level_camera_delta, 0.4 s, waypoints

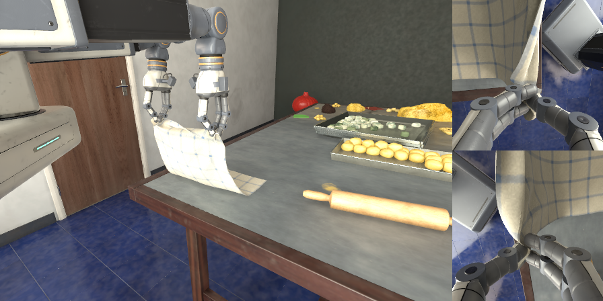R -34 154 596, 0 100 1, 66 -1 75, 0, tips 0 -8 145, 12 4 146, -12 4 147. L -228 154 770, -7 99 -12, -66 -14 -74, 0, tips 0 7 145, 12 3 145, -12 -5 147. Camera 404, -1 34 94, 100 3 0

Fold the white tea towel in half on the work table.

R500400490499501500500t500510496i500494497m500492497 L510400500510508493500t500493497i500503499m500508496
